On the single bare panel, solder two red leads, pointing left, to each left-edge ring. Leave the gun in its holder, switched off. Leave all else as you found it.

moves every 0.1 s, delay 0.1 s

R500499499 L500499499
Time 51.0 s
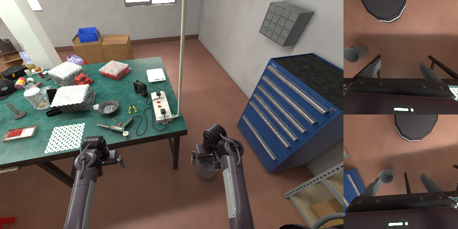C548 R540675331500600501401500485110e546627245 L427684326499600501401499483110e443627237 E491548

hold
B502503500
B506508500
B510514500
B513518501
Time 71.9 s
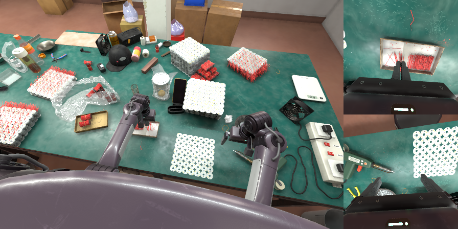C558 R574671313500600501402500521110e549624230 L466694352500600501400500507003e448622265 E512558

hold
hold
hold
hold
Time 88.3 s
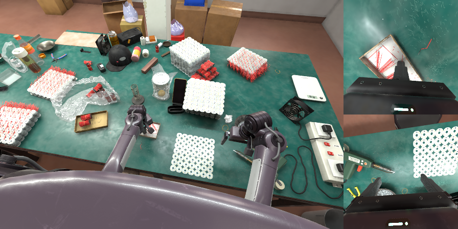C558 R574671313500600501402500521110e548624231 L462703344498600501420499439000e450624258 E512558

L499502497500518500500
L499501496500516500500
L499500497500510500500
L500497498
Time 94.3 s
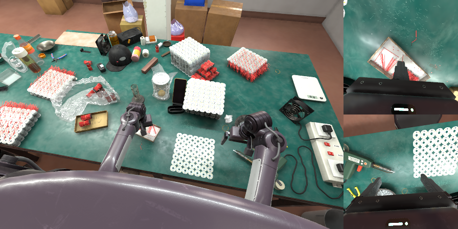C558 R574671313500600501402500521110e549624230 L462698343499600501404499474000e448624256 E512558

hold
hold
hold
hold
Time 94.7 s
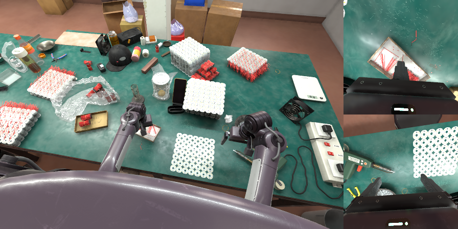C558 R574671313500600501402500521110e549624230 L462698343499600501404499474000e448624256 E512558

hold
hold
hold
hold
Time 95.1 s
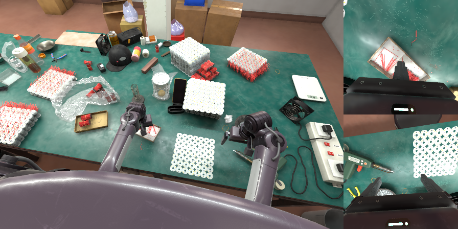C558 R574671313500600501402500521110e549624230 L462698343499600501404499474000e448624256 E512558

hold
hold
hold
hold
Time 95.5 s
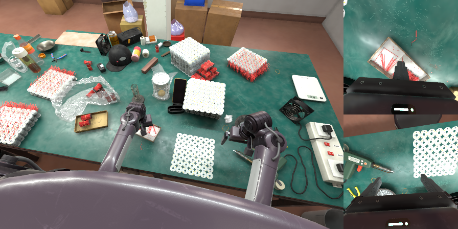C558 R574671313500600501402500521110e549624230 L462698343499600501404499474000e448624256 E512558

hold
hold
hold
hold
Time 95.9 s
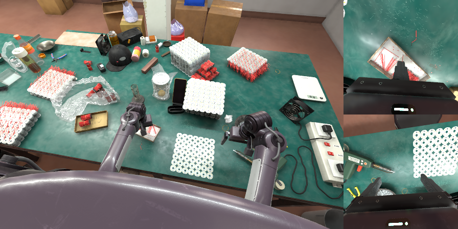C558 R574671313500600501402500521110e549624230 L462698343499600501404499474000e448624256 E512558

hold
hold
hold
hold
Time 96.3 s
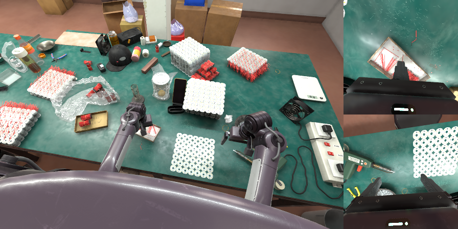C558 R574671313500600501402500521110e549624230 L462698343499600501404499474000e448624256 E512558

hold
hold
hold
R499499500501499500500
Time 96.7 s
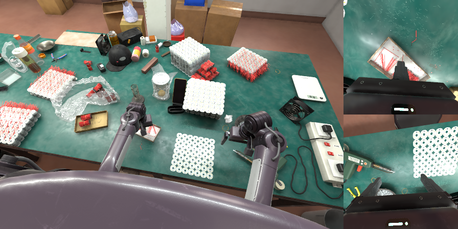C558 R574671313500600501402500521110e549624230 L462698343499600501404499474000e448624256 E512558

R496500504503497500500
R491500511506493499500
R484500517510488499500
R475500522513483500500
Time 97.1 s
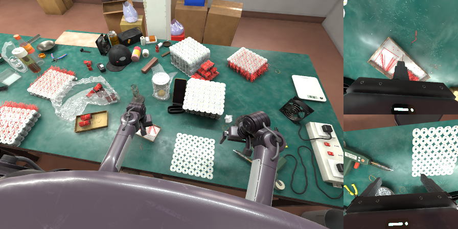C558 R572671316500600506401500515110e550624230 L462698343499600501404499474000e448624256 E512558

R465500523516478501500e517501487
R453501520518475502500e519500483
R442502514519472503500e521500483
R432503504519469505500e522498483
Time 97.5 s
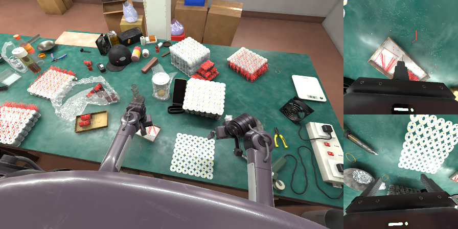C558 R556672326494596527401499483110e558625224 L462698343499600501404499474000e448624256 E512558

R425504492518468507500e522497483
R422504479516469509500e521496483
R424503467514470511500e520495484
R430502458512473512500e519494485
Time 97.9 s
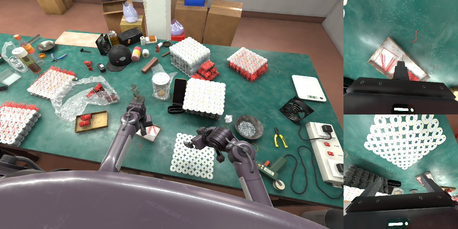C558 R523673323468585543421500439110e568623216 L462698343499600501404499474000e448624256 E512558

R440501455510477512500e517495486
R452499457507482511500e514495489
R465498464505486509500e510496493
R478498476503491506500e507497496
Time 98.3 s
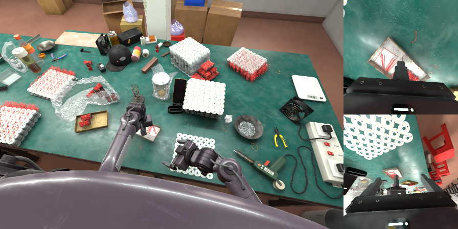C558 R497674305440571538446500416110e575621210 L462698343499600501404499474000e448624256 E512558

R490498488501496503500
hold
hold
R500500499
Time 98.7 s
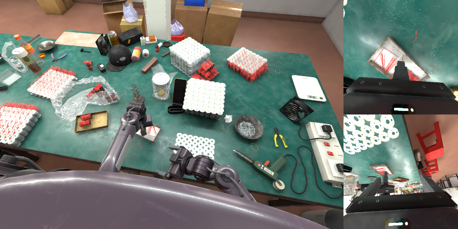C558 R491673298434566534454499411110e577620208 L462698343499600501404499474000e448624256 E512558

hold
hold
Le496500503
Le492500504
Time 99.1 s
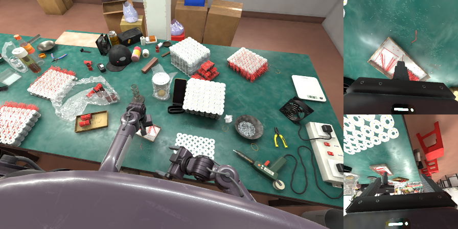C558 R491673298434566534454499411110e577620208 L462698343499600501404499474000e448624256 E512558

Le492499506
Le492499507
Le492498508
Le492498509
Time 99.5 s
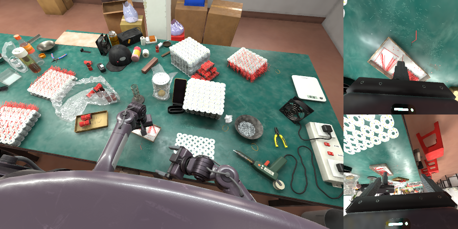C558 R491673298434566534454499411110e577620208 L462698343499600501404499474000e444624258 E512558

Le491498510
Le491497511
Le490496512
Le490496513
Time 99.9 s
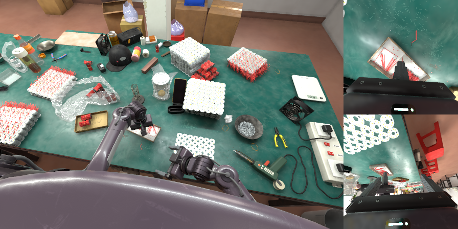C558 R491673298434566534454499411110e577620208 L462698343499600501404499474000e440623261 E512558

Le489496514
Le488494515
Le487493516
Le486492517
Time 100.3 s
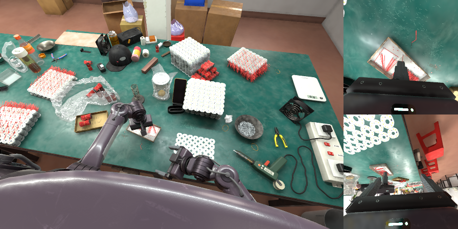C558 R491673298434566534454499411110e577620208 L462698343499600501404499474000e434621267 E512558

Le486491518
Le486489518
Le486488518
Le486488518
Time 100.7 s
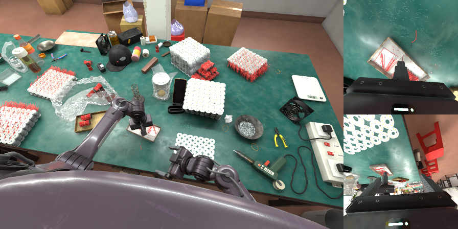C558 R491673298434566534454499411110e577620208 L462698343499600501404499474000e427617274 E512558

Le487487518
Le488486518
Le489485518
Le490485518
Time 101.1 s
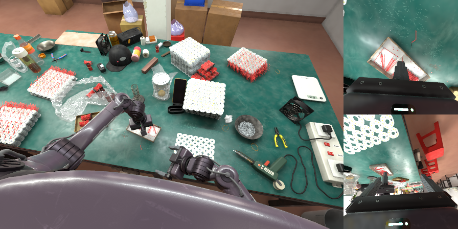C558 R491673298434566534454499411110e577620208 L462698343499600501404499474000e421611281 E512558

Le491484518
Le493484517
Le494484517
R501500499501500500460 L501495499e495486514
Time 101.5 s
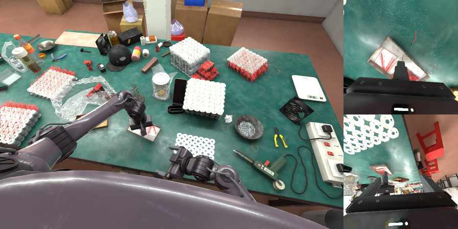C558 R491673298434566534454499411110e577620208 L462698343499600501404499474000e416604288 E512558

R501499499500500500460 L501489499e496490509
R500499498500500500460 L502487494498497499500e496494503
L505490486496490497500e496499498
R500500499500500500460 L505494479494486495500
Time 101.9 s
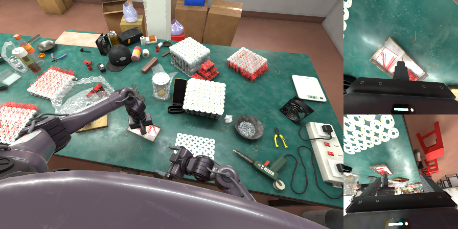C558 R491673298434566534454500411105e577620208 L462694342500600500404500472000e414599292 E512558

R501499499500500500460 L504497477494485495500
R501499499500500500460 L505497477494485495500
R500500499500500500460 L506496477494485495500
R498504501 L507495477493485495500
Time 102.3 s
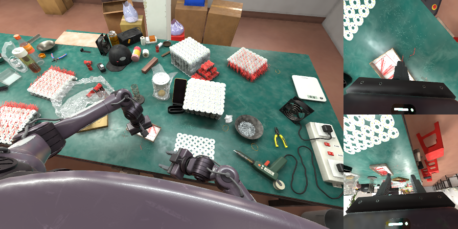C558 R491673298434567534454500411047e577620208 L465693333508599492413503451000e410601288 E512558

R494512504 L507495476493485495500
R490517506 L507495477494485495500
R489518506 L506494477494485495500
R489517505 L506494478494485495500
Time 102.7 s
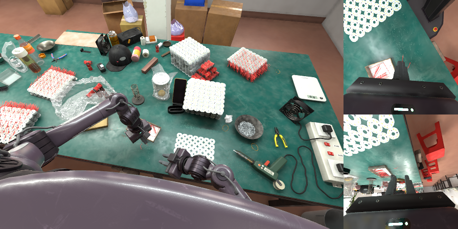C558 R488678300434567534454500411022e575621211 L468690323519597485427503431000e406602282 E512558

R490517504 L506494479494485495500
R489517505 L508494479494485495500e495507479
R490516506 L508495479494486495500e506520466
R490515505 L505506483495489496500e514524466
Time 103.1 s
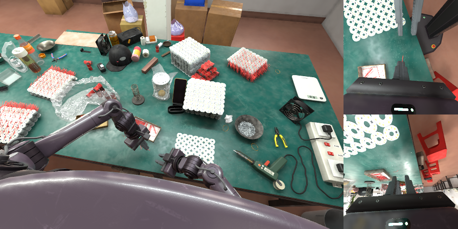C558 R483686303434567534454500411022e570623215 L471688314530594482446501416000e402603273 E512558

R492513504 L501523491e515516482
R493512503 L500528497e512509495
R492512503 L500522499500500500500e509506498
R495509502 L500512499e506505498
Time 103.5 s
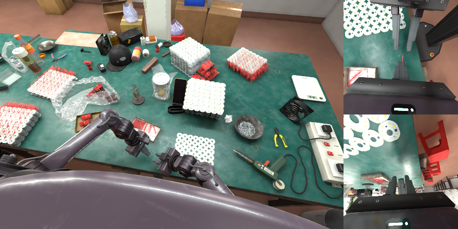C558 R479693305434566534454500411022e566624220 L472696310535592481454499411000e408611264 E512558

R498503500 L500504499
hold
hold
hold
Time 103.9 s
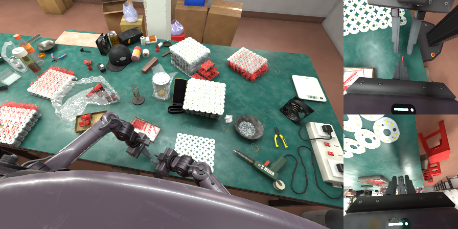C558 R477695306434567534454500411022e564624221 L472699310535592481455499411000e409612263 E512558

hold
hold
hold
R501499498
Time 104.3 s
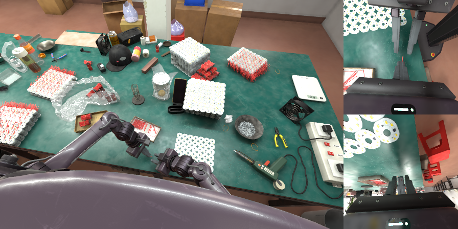C558 R477695306434567534454500411022e564624221 L472699310535592481455499411000e409612263 E512558

R502498498
hold
hold
R500500499
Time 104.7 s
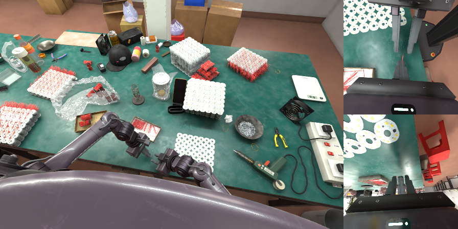C558 R477695306434567534454500411022e564624221 L471699310535592481455499411000e409612263 E512558

hold
hold
R496499501
R490499504500500500494
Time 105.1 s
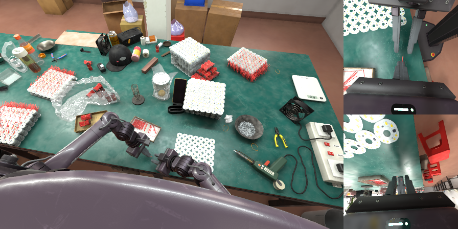C558 R477695306434567534454500411022e564624221 L471699310535592481455499411000e409612263 E512558

R489501505
R491503503
R495502501500500500504
hold
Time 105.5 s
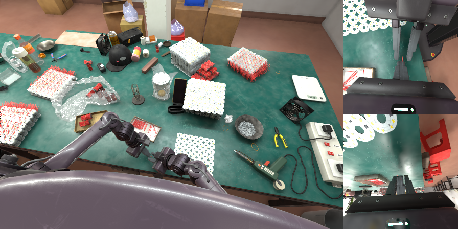C558 R473696308434567534454500411016e561624223 L472699310535592481455499411000e409612263 E512558

hold
R501499499501500501484
R500500499
R500500499500500500500
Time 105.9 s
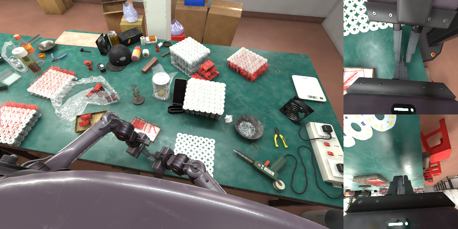C558 R472696308433566535454500411016e561624224 L472699310535592481455499411000e409612263 E512558

hold
hold
hold
hold
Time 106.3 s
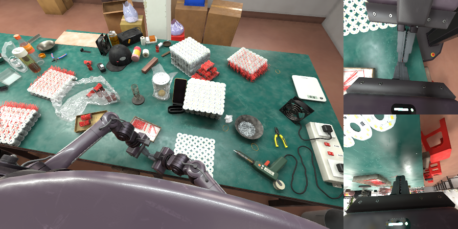C558 R472696308434566535454500411001e560624224 L472699309535592481454499411000e409612263 E512558

hold
hold
hold
hold
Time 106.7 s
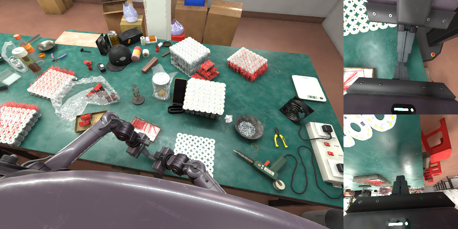C558 R472696308434566535454500411000e560624224 L472699310535592481454499411000e409612263 E512558

hold
R502499498
R505497496
R509494495 L500499499
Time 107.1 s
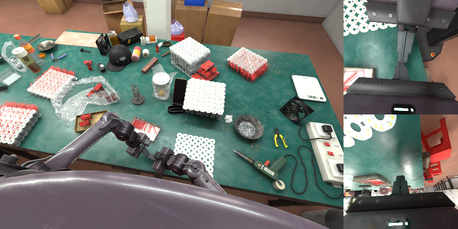C558 R472696308434566535454500411000e561624224 L472699309535592481454499411000e409612263 E512558

R511492494 L498498501
R513491493 L495498502
R515492491 L493499503
R517493490 L492500503
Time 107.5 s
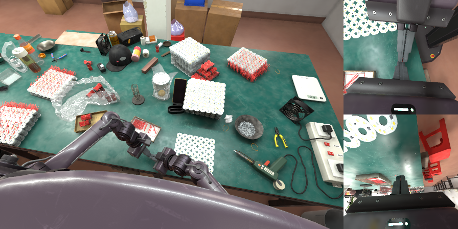C558 R475694307433566535454500411001e563624222 L473697309537591480454499411000e409612263 E512558

R517492491 L493499504
R516493492 L493499504
R508495495 L499498500
hold
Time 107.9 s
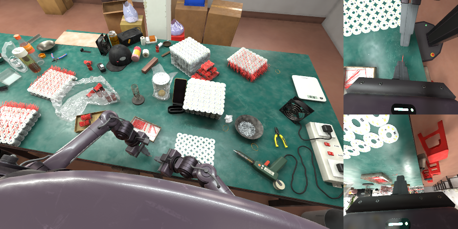C558 R481691303434566534454500411000e568623217 L471697310535591481455499411000e408612263 E512558

hold
hold
hold
hold
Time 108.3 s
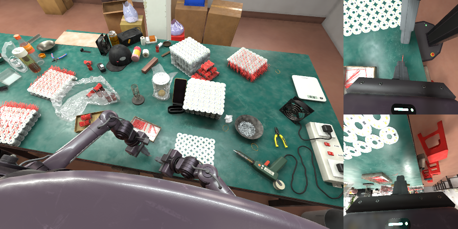C558 R481691303434566534454500411000e568623217 L471697310535592481455499411000e408612263 E512558

hold
hold
hold
hold
